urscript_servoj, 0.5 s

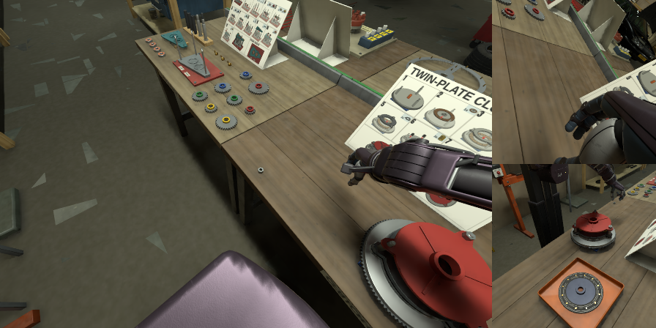R joints 107 12 -121 108 56 -45 82, 474 88 999, -1 0 -100, 83 56 -1, 29, tips 12 18 105, 20 60 105, 5 60 106, -8 34 55, -18 33 50. Torso joints 718. Base. Head 50 55. Camera 98 55 1429, 37 44 -82, 77 -64 0
servoj([1.8653, 0.2143, -2.1059, 1.8835, 0.9815, -0.7920, 1.4267])
rq_move(162)
set_thumb([0.012, 0.018, 0.105])
set_index([0.020, 0.060, 0.105])
set_middle([0.005, 0.060, 0.106])
set_ring([-0.008, 0.034, 0.055])
set_little([-0.018, 0.033, 0.050])
set_torso([0.718])
set_base([0.000, 0.000, 0.0000])
set_head([0.8722, 0.9588])

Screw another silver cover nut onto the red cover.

servoj([1.7769, 0.1127, -2.0569, 1.7751, 1.0592, -0.6401, 1.0794])
set_thumb([0.012, 0.017, 0.104])
set_torso([0.719])
set_base([0.000, 0.000, -0.0001])
